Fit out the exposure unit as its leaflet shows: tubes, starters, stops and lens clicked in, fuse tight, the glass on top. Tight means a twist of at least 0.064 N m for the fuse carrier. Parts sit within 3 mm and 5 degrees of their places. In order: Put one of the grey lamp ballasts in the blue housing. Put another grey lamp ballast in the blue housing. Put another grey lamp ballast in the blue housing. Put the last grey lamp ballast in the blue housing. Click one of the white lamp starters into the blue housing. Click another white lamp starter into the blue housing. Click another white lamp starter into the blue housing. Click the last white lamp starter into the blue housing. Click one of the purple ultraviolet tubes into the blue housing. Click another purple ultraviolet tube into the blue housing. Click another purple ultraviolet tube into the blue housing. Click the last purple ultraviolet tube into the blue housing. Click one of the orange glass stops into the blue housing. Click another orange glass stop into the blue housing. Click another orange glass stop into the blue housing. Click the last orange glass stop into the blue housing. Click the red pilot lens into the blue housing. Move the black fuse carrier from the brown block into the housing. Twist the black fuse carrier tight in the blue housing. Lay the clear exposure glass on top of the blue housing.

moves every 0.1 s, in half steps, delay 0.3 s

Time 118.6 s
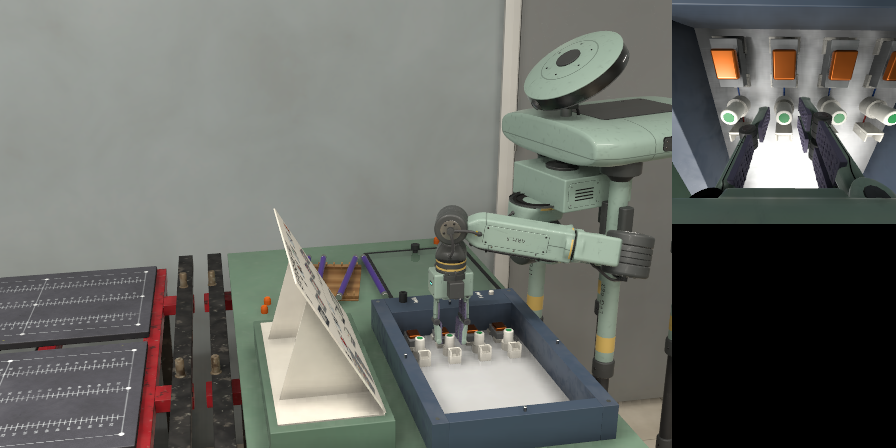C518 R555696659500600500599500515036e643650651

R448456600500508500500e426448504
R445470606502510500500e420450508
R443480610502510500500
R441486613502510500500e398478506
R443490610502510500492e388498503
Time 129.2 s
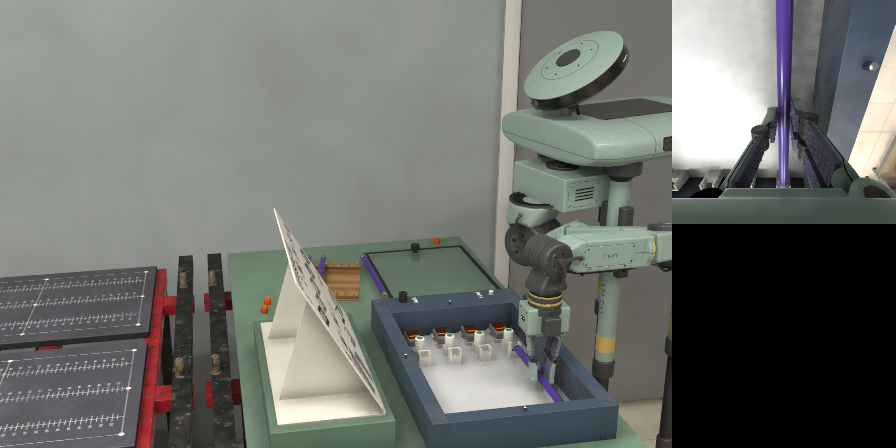C518 R594702620500600500599500515015e672653665

hold
hold
R500506500
R500504500
hold
hold
R500504500500500500514
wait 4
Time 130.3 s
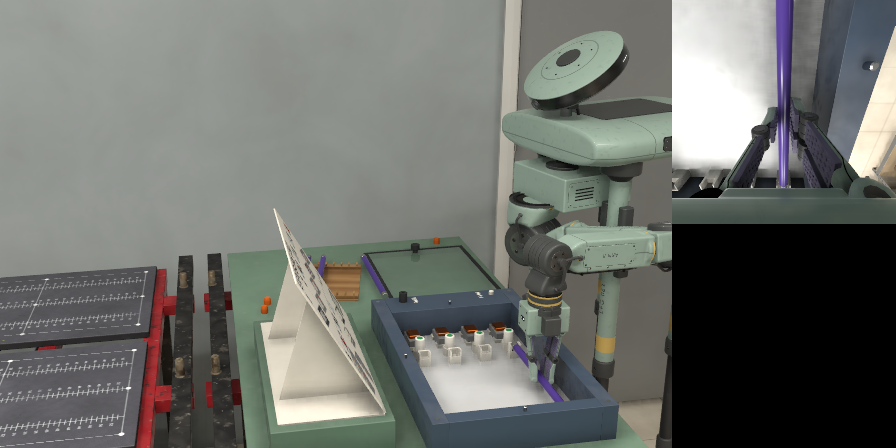C518 R594703620500600500599500515019e672653665

hold
R500488502
R497466506
R489450525
R473448553
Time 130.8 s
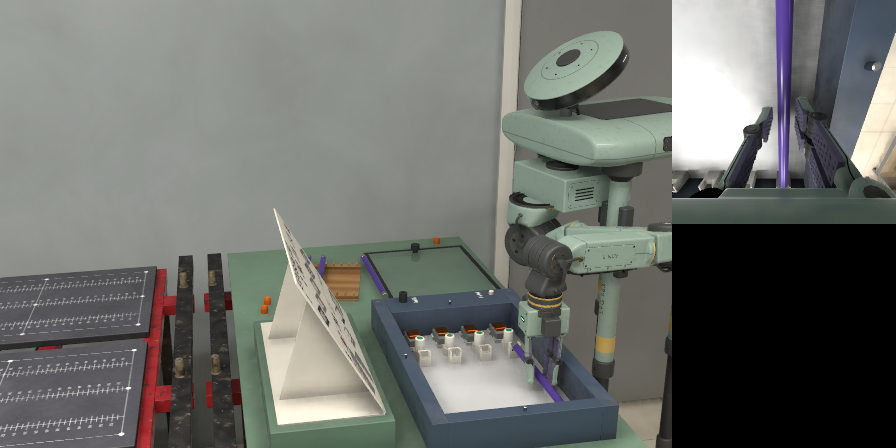C518 R594702620500600500599500515029e672653665

R460458581
R448468602
R447478608
R443482614e478464500
R443486614e472462497
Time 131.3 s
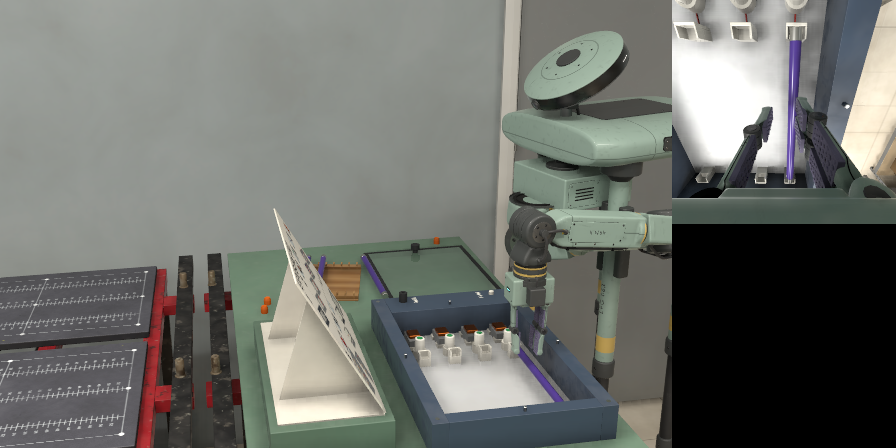C518 R587690636500600499599500515029e670646667

R442490619e460478482
R444494616e453496469
R442494619e438492466
R442494617e421496460
R441496615e407500455
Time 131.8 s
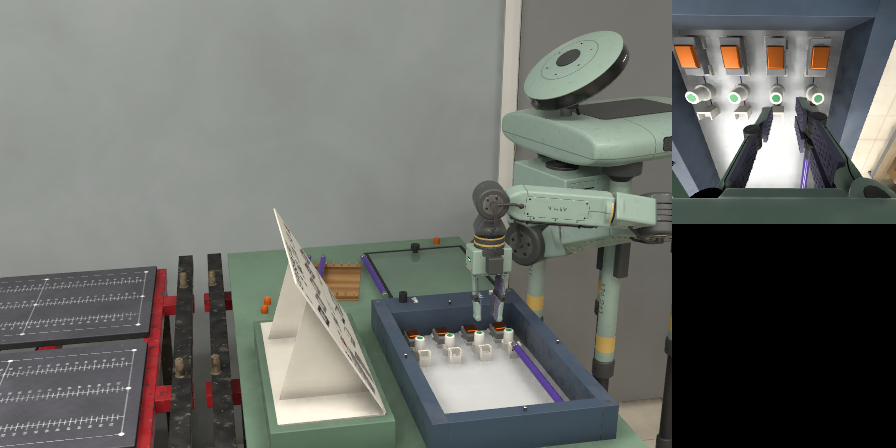C518 R573687663500600499599500515029e664639666

R442498617e391498459
R444498616e378500462
R442500619e358508466
R439500615e353500483
R440502617e343502498
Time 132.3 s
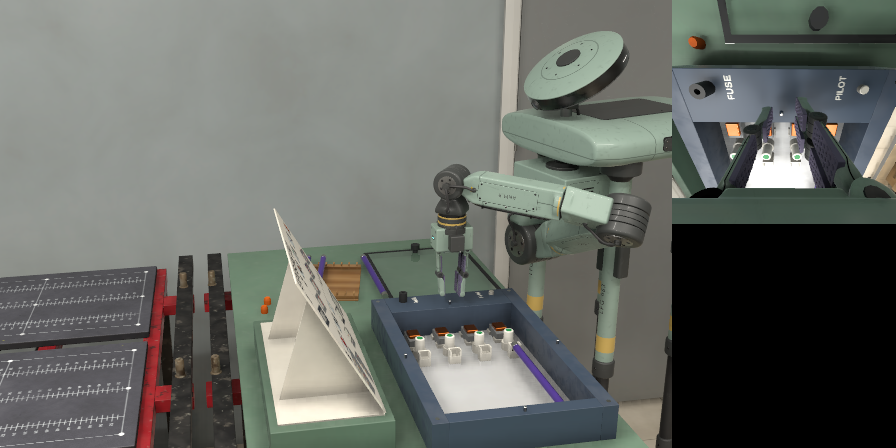C518 R557686697500600499599500515029e634636654

R442502619502498502500e338510511
R444504616e344510528
R442504619e346508544
R442506617e351514558
R440508619e360512571
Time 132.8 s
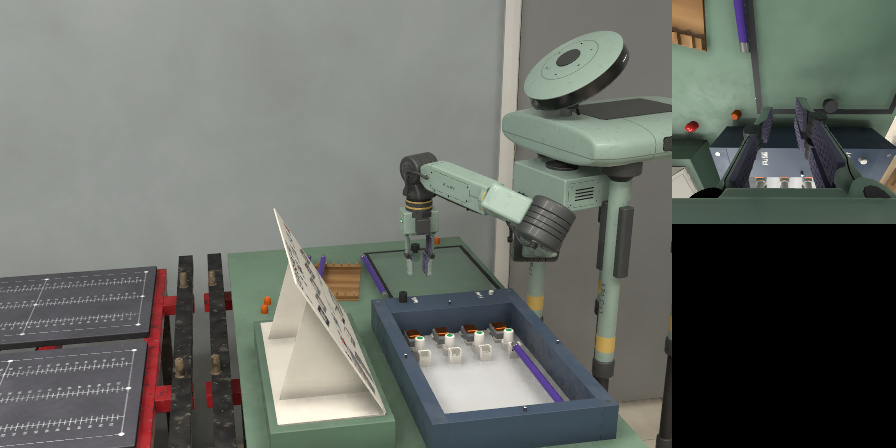C518 R541686728500600499599500516029e593637655

R441512615e384500580
R441514615e386516588
R447518606e400526585
R455526587
R466530562502500502500
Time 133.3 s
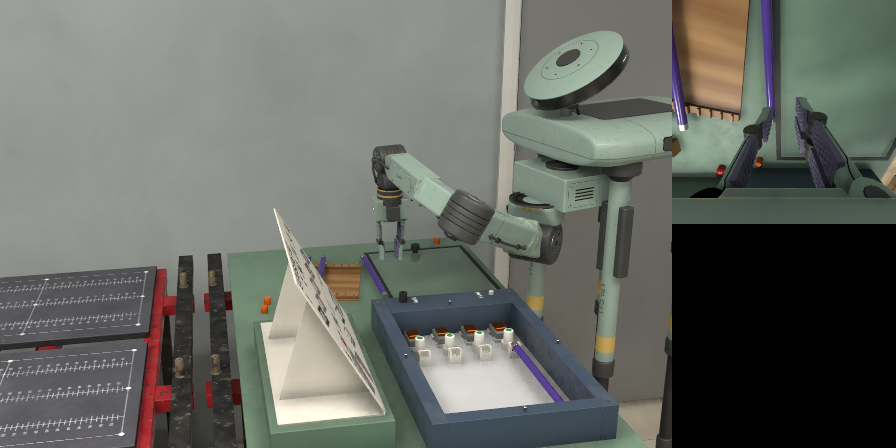C518 R527688759500600499599500516029e558639675

R481532534
R491530513
R496524502
R498514500
hold
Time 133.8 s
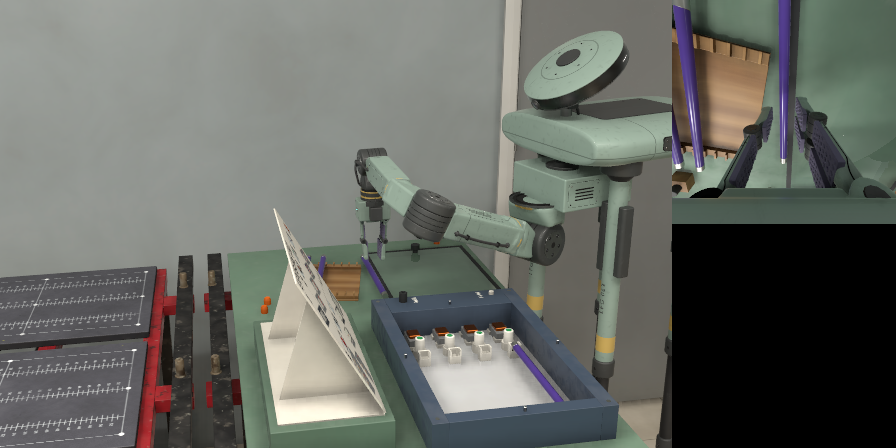C518 R520696773500600500599500516029e546643687

R500502498
hold
hold
hold
R500516502500500500495
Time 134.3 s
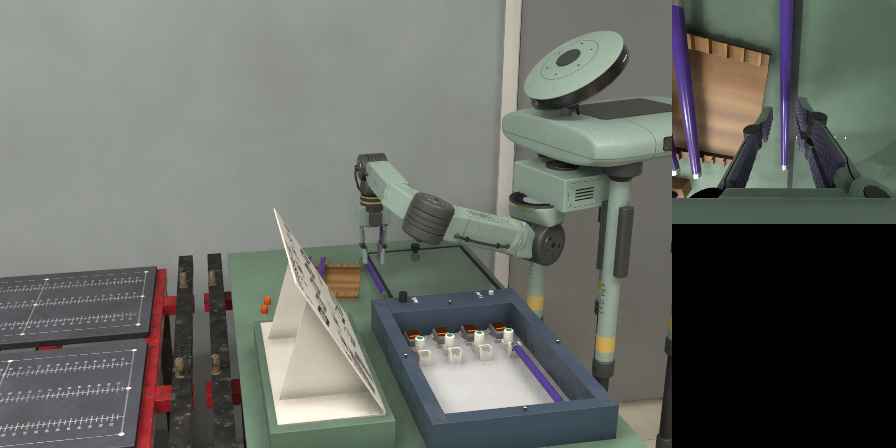C518 R519698773500600500599500516029e546643687

R500532502
R500540502
R502538502
R500530500
R500518500500500500476
R500508500
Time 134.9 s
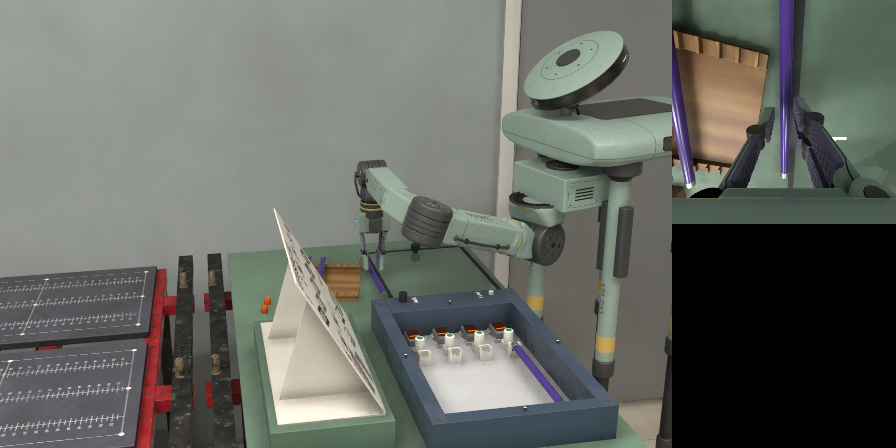C518 R519703773500600500599500516024e545646687

R500504500
R500502500
R500500500
R500494500
R500482500
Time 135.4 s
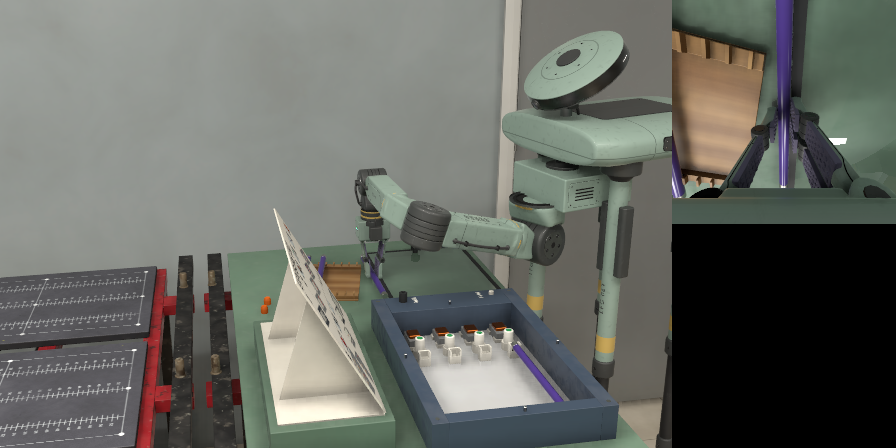C518 R519708773500600500599500516015e544648686

R500462500
R500446500
R500448500
R500462500
R500482498
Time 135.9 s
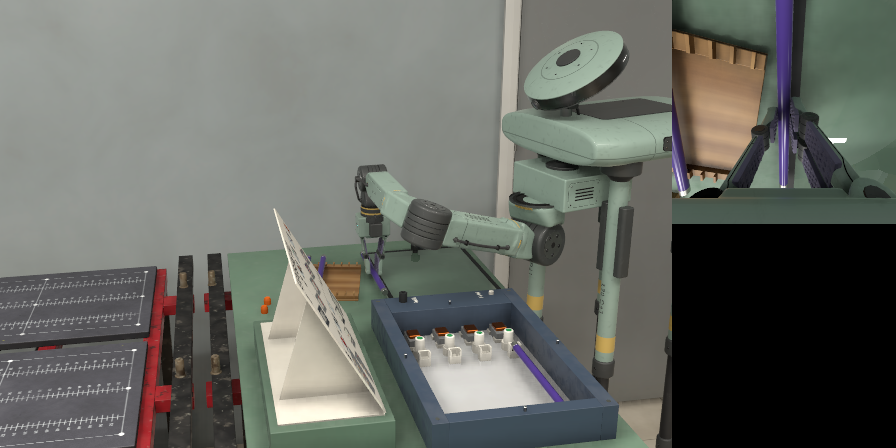C518 R520704773500600500599500516015e545646686

R500494500
hold
hold
hold
R506480483
